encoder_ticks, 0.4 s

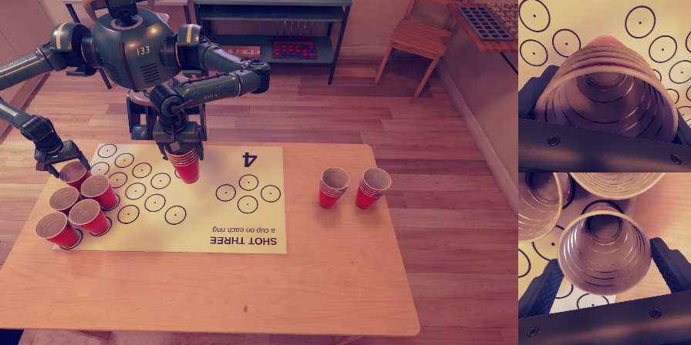R joints 89 51 -92 113 -92 87 -138, 418 -202 138, 0 0 -100, 34 -94 0, 91. L joints 105 46 -85 94 102 -104 51, 473 230 297, 0 0 -100, 1 -100 0, 91. Torso joints 332. Base. Camera 1020 452 975, -58 0 -81, -1 100 1
3057,2630,996,3334,1001,3038,482,91,3240,2573,1076,3119,3204,860,2624,91,332,0,0,2048

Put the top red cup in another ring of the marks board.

3038,2628,987,3332,981,3020,483,91,3240,2572,1076,3118,3204,860,2624,88,333,0,0,2048
